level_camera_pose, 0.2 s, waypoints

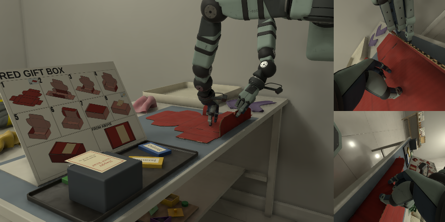R 302 287 1185, -28 91 31, -60 9 -80, 20, tips 13 22 104, 12 72 107, 5 37 62, -8 33 56. L 190 328 1196, 0 100 2, -45 2 -89, 30, tips 13 -10 103, 14 -69 105, 5 -36 62, -9 -34 55. Base. Camera 1123, 0 23 97, 100 -1 0
R575572546472591531440509420020t500500500i500500500m500500500r500500500 L547582549500600502455502411030t500500500i500500500m500500500r500500500 B500500500

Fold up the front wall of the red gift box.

R579573544470588537436510424014i501487499m500501501 L546586547500600500456500410015t501498501i499507500
